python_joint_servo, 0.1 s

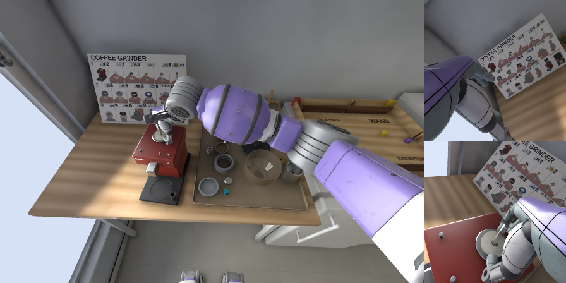R joints 67 8 -73 91 43 -67 48, 427 170 173, -11 18 -98, 83 56 1, 25, tips 16 19 107, 17 73 108, 6 45 63, -10 43 56. L joints 80 101 -51 112 92 -69 14, 359 449 409, 8 0 -100, -100 0 -8, 96, tips 15 12 123, 21 -106 124, 4 -106 125, -13 -107 122. Torso joints 542. Base. Head 1 51. Camera 76 2 580, 63 1 -78, 2 -100 0
right.servo_j([1.171, 0.132, -1.279, 1.593, 0.743, -1.161, 0.837])
right.gripper.move(0.025)
right.move_thumb(0.016, 0.019, 0.107)
right.move_index(0.017, 0.073, 0.108)
right.move_middle(0.006, 0.045, 0.063)
right.move_ring(-0.010, 0.043, 0.056)
left.servo_j([1.402, 1.765, -0.894, 1.960, 1.606, -1.206, 0.248])
left.gripper.move(0.096)
left.move_thumb(0.015, 0.012, 0.123)
left.move_index(0.021, -0.106, 0.124)
left.move_middle(0.004, -0.106, 0.125)
left.move_ring(-0.013, -0.107, 0.122)
torso.move(0.542)
base.move(0.000, 0.000, 0.000)
head.move(0.023, 0.892)

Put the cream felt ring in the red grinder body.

right.gripper.move(0.031)
right.move_thumb(0.015, 0.014, 0.108)
right.move_index(0.016, 0.078, 0.108)
right.move_middle(0.006, 0.045, 0.064)
right.move_ring(-0.010, 0.042, 0.058)
